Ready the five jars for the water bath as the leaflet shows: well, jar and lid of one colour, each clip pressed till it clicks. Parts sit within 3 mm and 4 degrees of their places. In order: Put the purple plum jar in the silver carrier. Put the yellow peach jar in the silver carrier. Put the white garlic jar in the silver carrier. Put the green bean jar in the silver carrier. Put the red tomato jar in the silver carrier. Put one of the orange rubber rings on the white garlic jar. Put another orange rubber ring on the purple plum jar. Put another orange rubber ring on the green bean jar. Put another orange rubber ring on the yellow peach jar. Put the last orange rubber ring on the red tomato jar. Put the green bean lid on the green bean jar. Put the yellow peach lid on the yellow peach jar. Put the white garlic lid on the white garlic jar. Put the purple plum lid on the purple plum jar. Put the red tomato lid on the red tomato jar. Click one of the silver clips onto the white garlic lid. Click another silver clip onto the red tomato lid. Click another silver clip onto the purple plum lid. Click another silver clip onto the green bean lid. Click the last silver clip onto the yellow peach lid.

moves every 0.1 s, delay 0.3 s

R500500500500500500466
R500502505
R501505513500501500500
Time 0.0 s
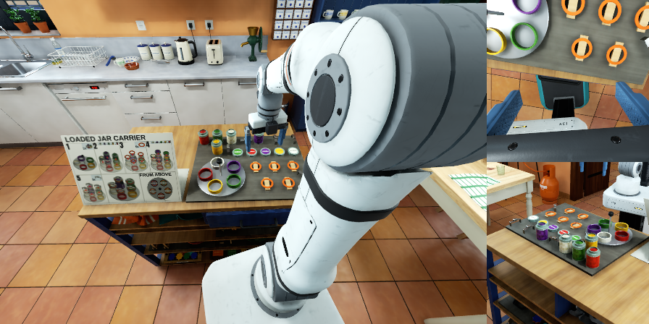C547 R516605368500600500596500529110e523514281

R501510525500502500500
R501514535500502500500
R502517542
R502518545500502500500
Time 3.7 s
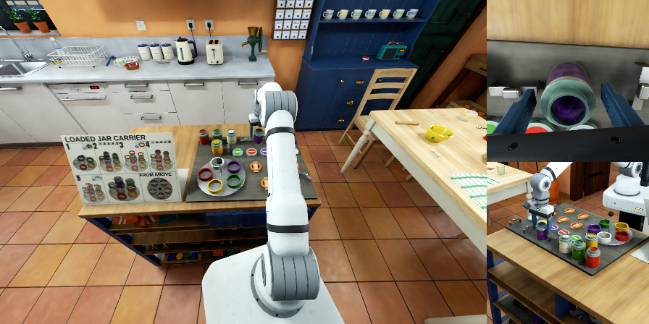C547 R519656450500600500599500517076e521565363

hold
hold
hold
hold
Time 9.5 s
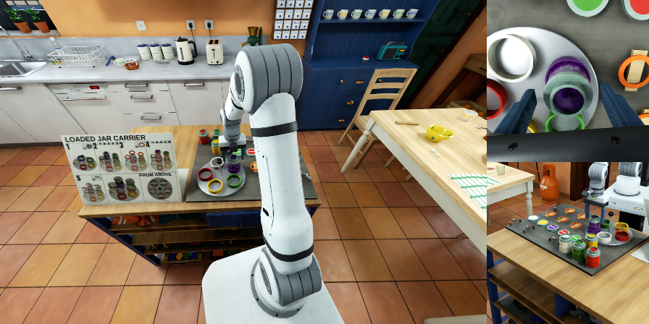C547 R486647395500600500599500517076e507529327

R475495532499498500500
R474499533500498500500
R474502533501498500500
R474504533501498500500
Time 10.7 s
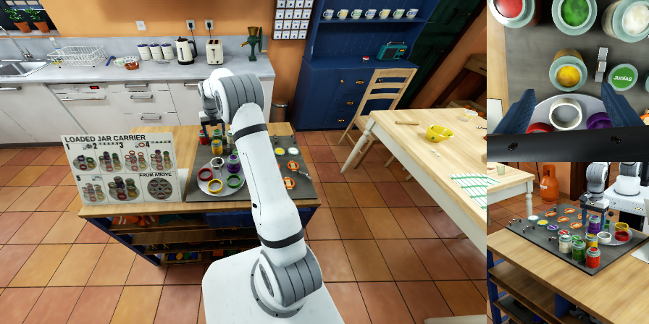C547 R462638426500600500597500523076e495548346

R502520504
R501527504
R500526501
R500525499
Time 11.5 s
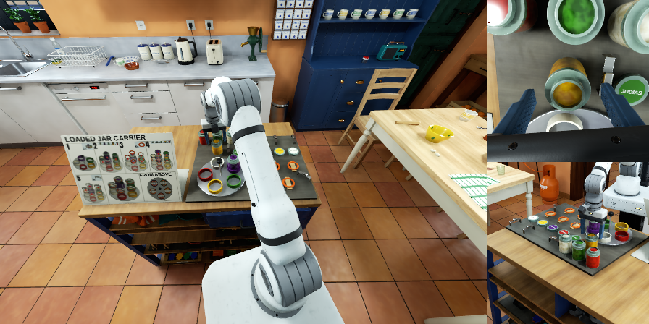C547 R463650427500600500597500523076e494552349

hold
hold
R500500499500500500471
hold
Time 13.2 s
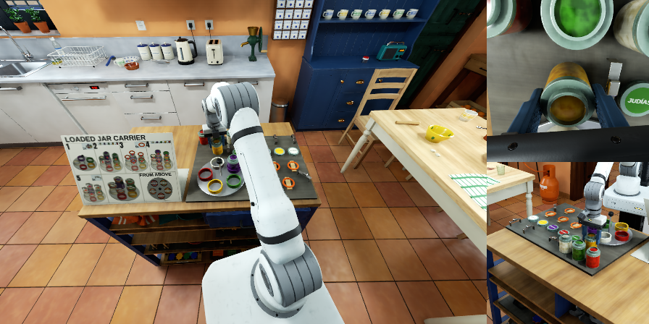C547 R463656427500600500597500523055e493555351

R500466493
R501478491
R501490494
hold
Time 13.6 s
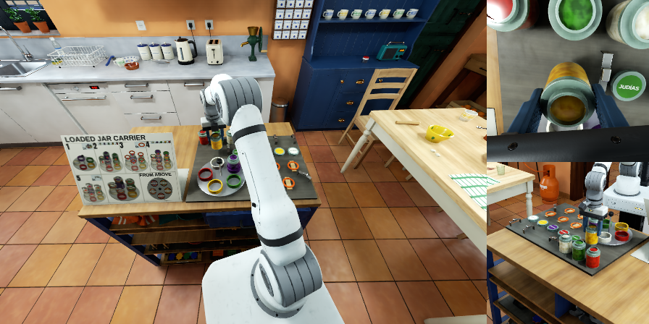C547 R463644426500600500597500523055e494550348

R500499499
hold
R500497499
R500489497
R500480493
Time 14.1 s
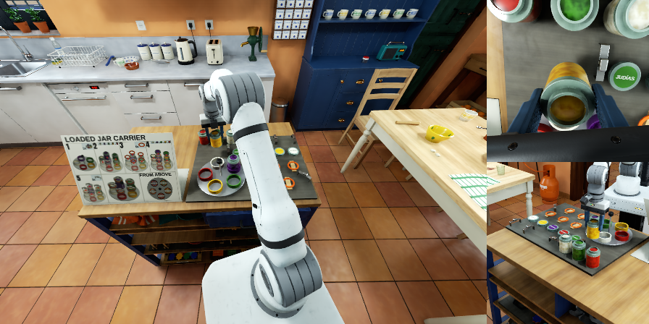C547 R463640424500600500597500523055e495546345

R501473481
R502470469
R503472459
R504476453
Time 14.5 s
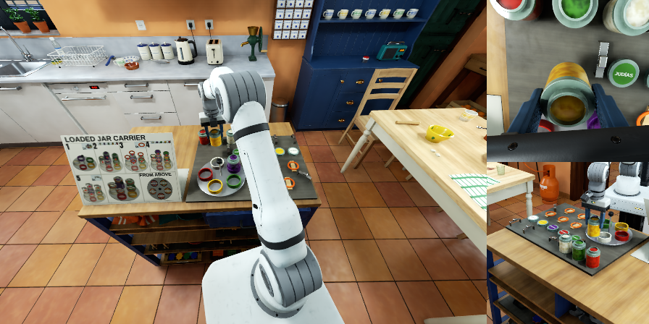C547 R463636423500600500597500523055e496544342

R503481450
R503484448
R503487447
R503491447
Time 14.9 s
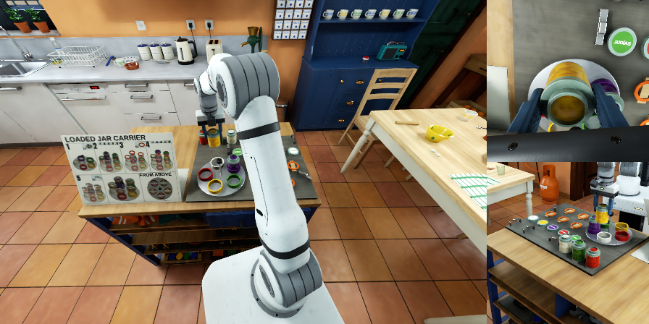C547 R464625407500600500597500523055e499532329

R503498448
R503507449
R503521457
R502534468
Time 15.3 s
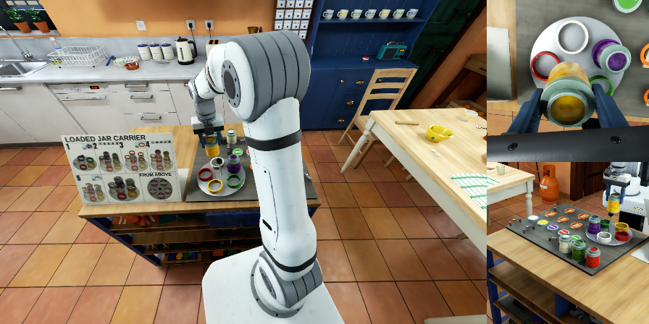C547 R465620385500600500597500523055e505522311

R501541482
R501541493
R501532498
R500522500
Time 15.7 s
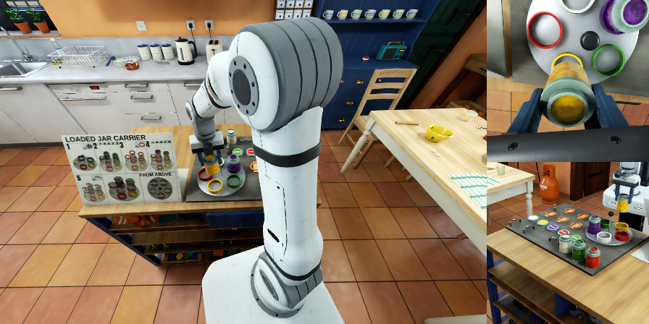C547 R466629368500600500597500523055e507519303

R500510499
hold
hold
R500499500
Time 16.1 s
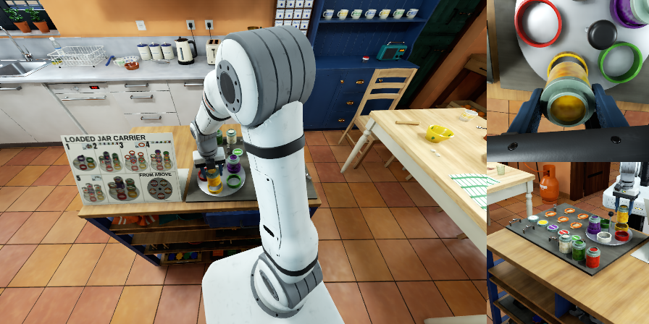C547 R467643366500600500597500523055e503521308

R500500500
R500504500
R500509500
R500511500
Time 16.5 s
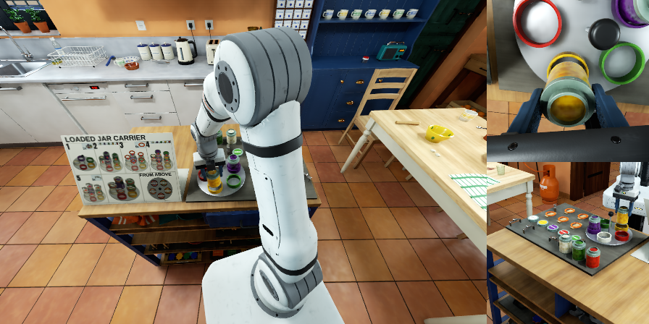C547 R466644366500600500597500523055e503522309

R500511500
R501511499
R501511499
R500510500
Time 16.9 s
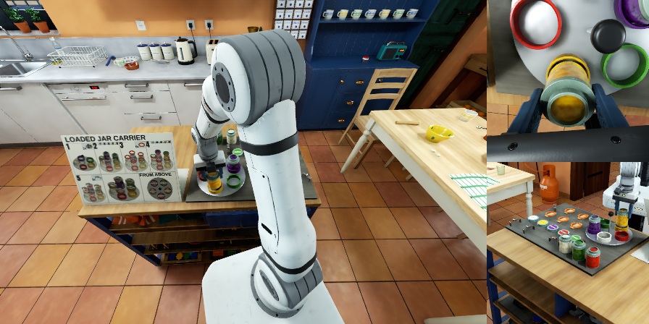C547 R466647366500600500597500523055e501523311

R500508500
R500504500
hold
hold
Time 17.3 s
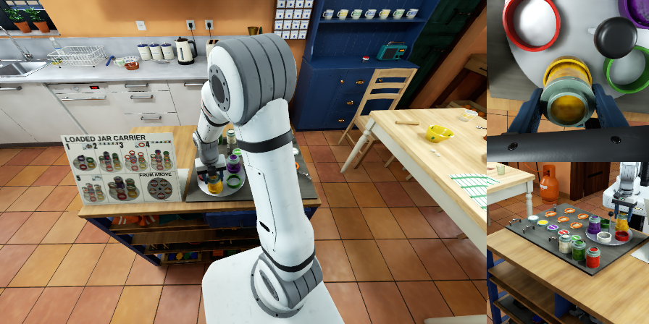C547 R467652366500600500597500523055e500524314

R500500500500500500514
R500500500500500500513
hold
hold
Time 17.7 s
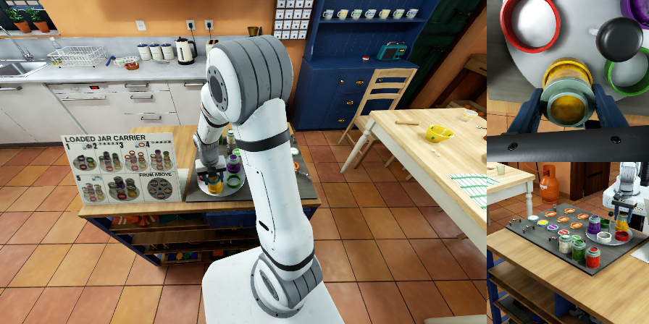C547 R467653366500600500597500523055e499525314

hold
hold
R500495500
R500487500
R500475501500500500508
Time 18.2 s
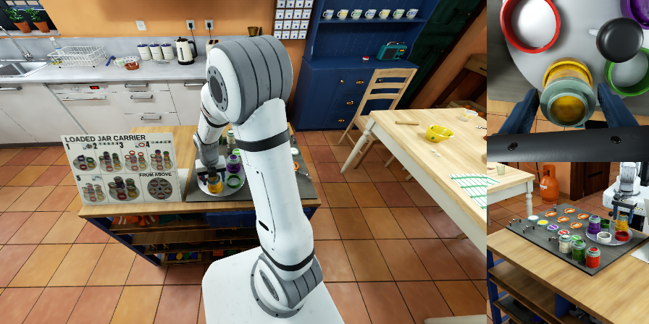C547 R466653366500600500597500523068e499525314

R501464502
R502460510500498500500
R504463523500494500500
R506473537500492500500
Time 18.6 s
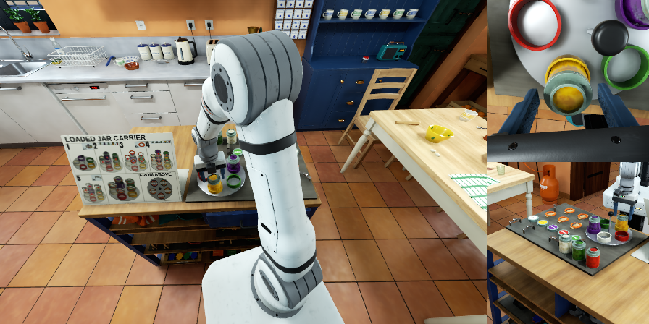C547 R466646366500600500597500523071e501523311

R508485545500491500500
R509496549500491499500
R509503550500491499500
R509507550500491500500
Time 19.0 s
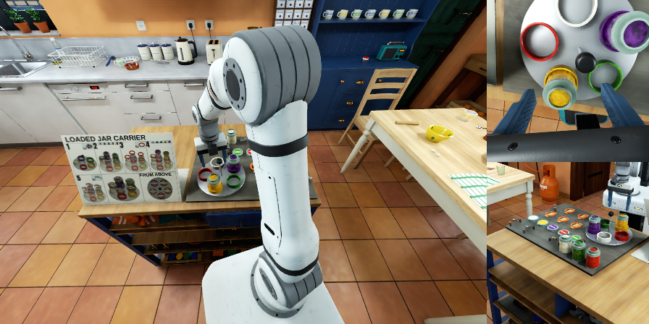C547 R468632377499600500595500532076e505521309

R509508549500491500500
R509509549501491500500
R508509549501491500500
R508509549501491500500
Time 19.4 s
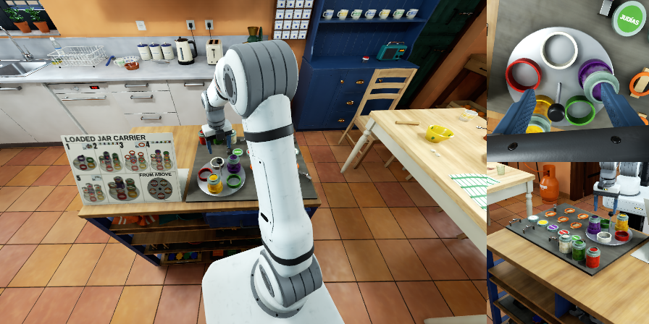C547 R472634398500600499590501544076e503527322

R509508549501491500500
R509508549501491500500
R509509549500491500500
R508509547500491500500
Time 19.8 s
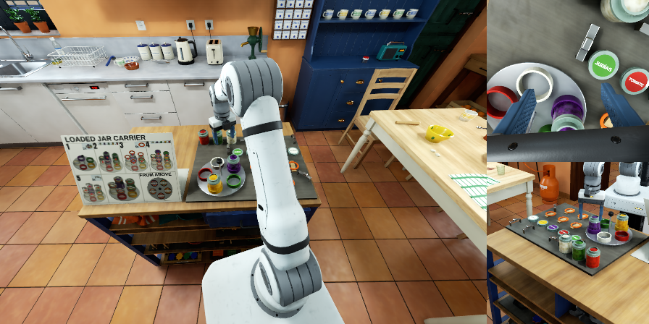C547 R476637418500600500583500556076e502538337

R507508544501491500500
R507506537501491500500
R505505527501491500500
R503503516501493500500
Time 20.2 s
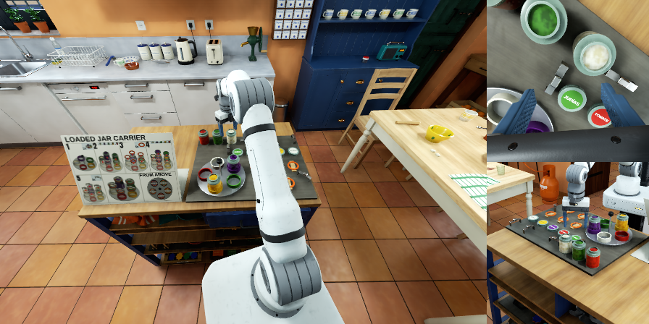C547 R479641439500600499575501566076e502552352

R501501506501496500500
R500499501
hold
R500500500
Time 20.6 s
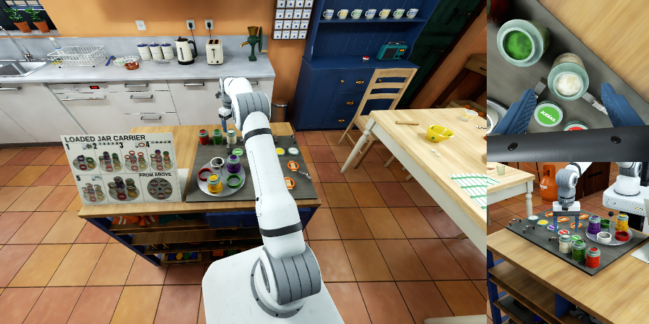C547 R481642449500600500567500574076e502564360

R500504500
R500510500
R500516500
R500518500
R500518499
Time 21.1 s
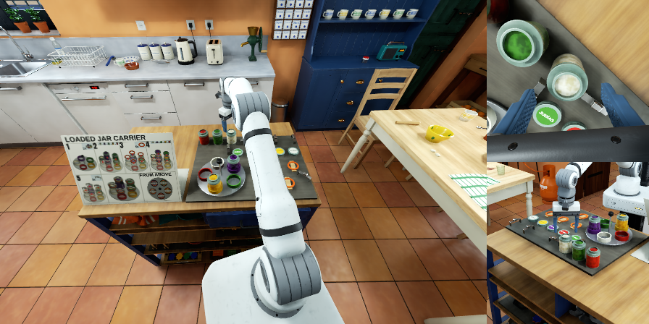C547 R481643449500600500566500575076e502565361

R500518499
R500516500
R500513500
R500508500
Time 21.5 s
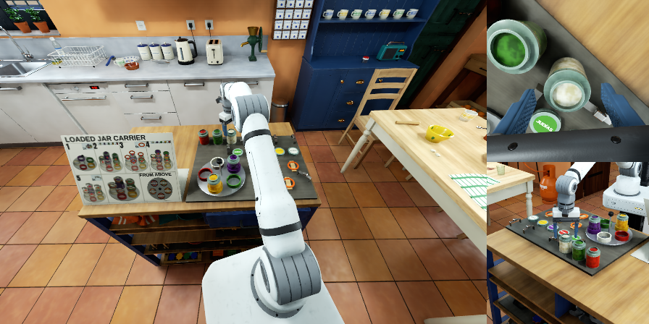C547 R481650449500600500567500575076e502567362

hold
hold
R500499500500500500471
R500500500
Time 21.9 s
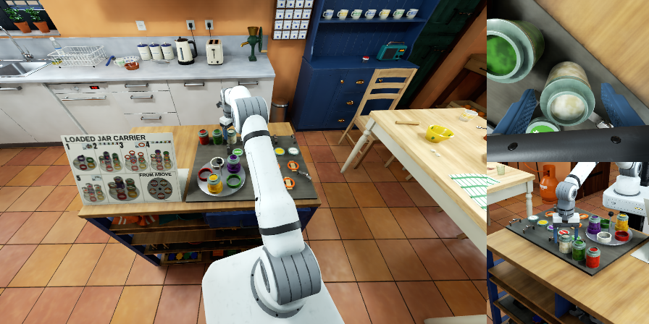C547 R481656449500600500567500575076e502569363

hold
hold
hold
hold
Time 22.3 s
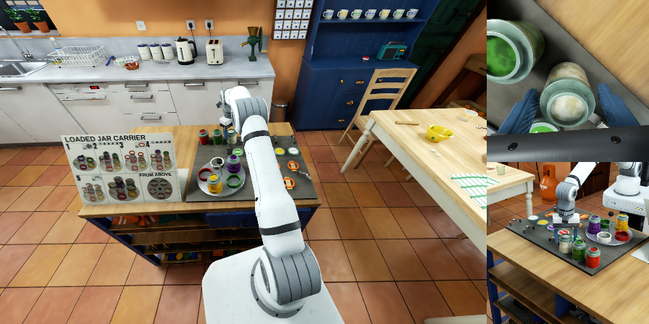C547 R481656449500600500567500575065e502569363

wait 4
R500498499
R500492499
R500483498
R497474491
R495471483
